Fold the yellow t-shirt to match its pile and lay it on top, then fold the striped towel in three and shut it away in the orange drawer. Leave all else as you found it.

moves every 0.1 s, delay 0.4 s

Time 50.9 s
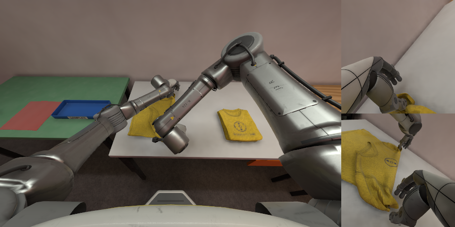C550 R508643324500600502523498597042t514521634i525580636m507580635r489581631e554537333 L508643424515597522445526420043t514479634i525420635m507420635r489419631e438595320 E500550

L501499499
hold
hold
hold
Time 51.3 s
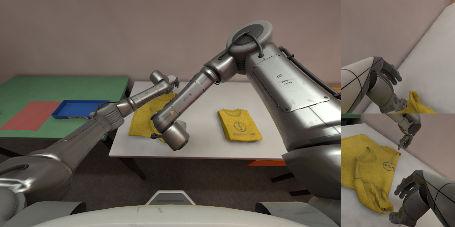C550 R507637325500600502523498597043t514521634i525580636m507580635r489581631e555532333 L507637424515597522445526420043t514479634i525420635m507420635r489419631e435593321 E500550

R498496500500499500500 L496496498500500501500
R495493501500497500500 L491492497499500501500
R492488502500495500500 L486487496
R490485503499493500500 L481484495499501501500
R488481504499491500500 L476481495498501501500
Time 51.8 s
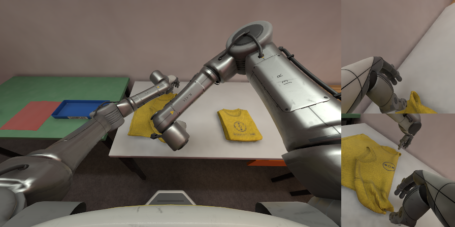C550 R507637324500600502523498597043t514521634i525580636m507580635r489581631e555532333 L508637424515597522445526420043t514479634i525420635m507420635r489419631e435593321 E500550

R487478505500490501500 L473478495497500501500
R486477506500489501500 L472477495498500501500
R486478506499489500500 L472477495498501502500
R486477506499489500500 L472477495497501502500
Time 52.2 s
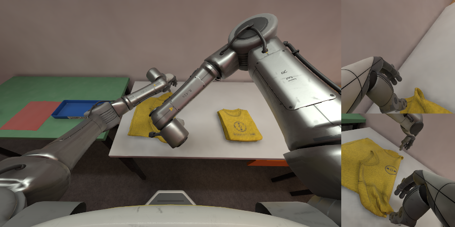C550 R504633326500600501517498599043t514521634i525580636m507580635r489581631e555527332 L502633423513597521445525420043t514479634i525420635m507420635r489419631e429592321 E500550

R486478505499490500500 L473477495
R488480504499491500500 L476479495498500501500
R490482504500492501500 L479482495498500501500
R492486503500493501500 L485485496
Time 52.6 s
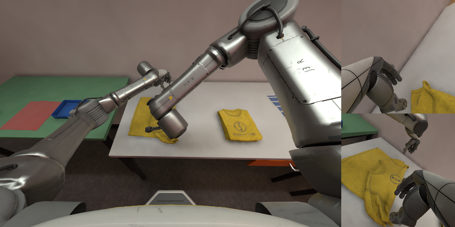C550 R498624328500600501501499600043t514521634i525580636m507580635r489581631e557518330 L491624421512598518444521420043t514479634i525420635m507420635r489419631e419588321 E500550

R495491502 L490489497499501501500
R498495500500498500500 L495494499
hold
hold
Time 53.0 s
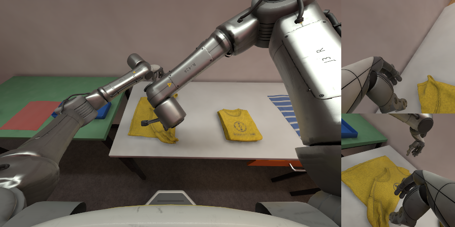C550 R493616331500600500488500599043t514521634i525580636m507580635r489581631e559510328 L480616419510598515443518420043t514479634i525420635m507420635r489419631e410583320 E500550

L501499498
hold
hold
B503500500
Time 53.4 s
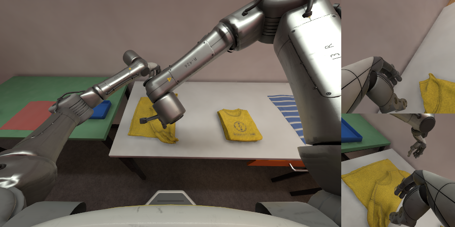C550 R491613331500600500483500599043t514521634i525580636m507580635r489581631e559508327 L477613419510599514443517420043t514479634i525420635m507420635r489419631e408581320 E500550

B512500500
B523500500
B532500500
B533500500
B528500500
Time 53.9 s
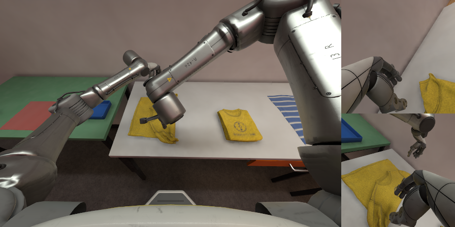C550 R491613331500600500483500599043t514521634i525580636m507580635r489581631e559508327 L477613419510599514443517420043t514479634i525420635m507420635r489419631e408581320 E500550

B517500500
hold
hold
L501497496500500500500
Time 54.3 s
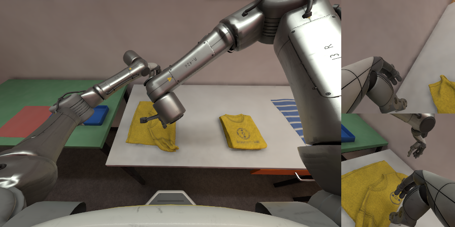C551 R491614331500600499484501599043t514521634i525580636m507580635r489581631e559508324 L477614419510599513443517420043t514479634i525420635m507420635r489419631e408581317 E500550

hold
hold
hold
hold
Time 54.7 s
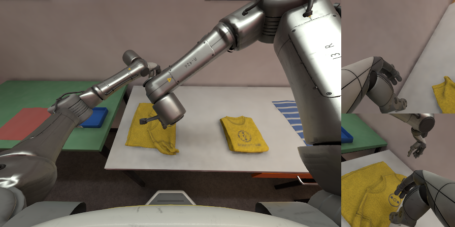C550 R491613331500600500483500599043t514521634i525580636m507580635r489581631e559508327 L477613418510598514443517420043t514479634i525420635m507420635r489419631e407581320 E500550

hold
hold
hold
R500500500500497500500 L501499498500502500500
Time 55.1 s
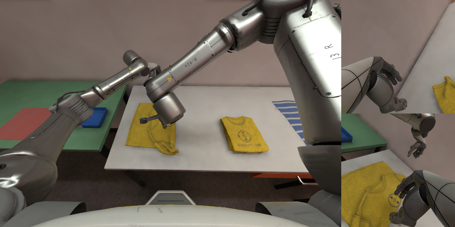C551 R491614331500600500483500599043t514521634i525580636m507580635r489581631e559508326 L477614419510599513443517420043t514479634i525420635m507420635r489419631e408581319 E500550

R499500499500494500500 L500499495500504501500
R497499498500491500500 L499499492499506501500
R496499497500488500500 L499499490499508502500
R494501497500485501500 L498500489499511502500
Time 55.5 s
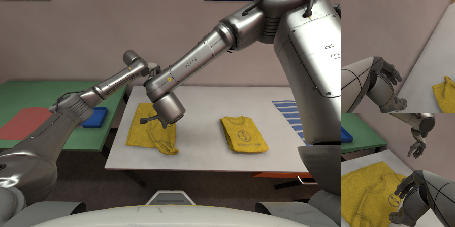C550 R491613331500600500483500599043t514521634i525580636m507580635r489581631e559508327 L477613419510599514443517420043t514479634i525420635m507420635r489419631e408581320 E500550

R494502498500483501500 L498501488498512502500
R494503498500482500500 L498503488498512502500
R494503498500482500500t500501500m500499500r500499500 L498503487498512502500t500499500i500501500r500501500
R494504498500482501500 L498503487498512503500
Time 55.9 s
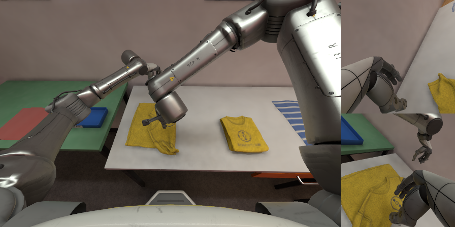C550 R490614331501600500471500596043t514521634i525580636m507580635r489581631e561508327 L476613416509599512436515425043t514479634i525420635m507420635r489419631e406580320 E500550

R494504498500482501500 L499503488498512503500
R495505498500482501500 L500505488498513502500
R494506499500482501500i500499500e499498499 L500506488498513502500m500501500
R495507498500483500500e496497499 L499506488498512502500
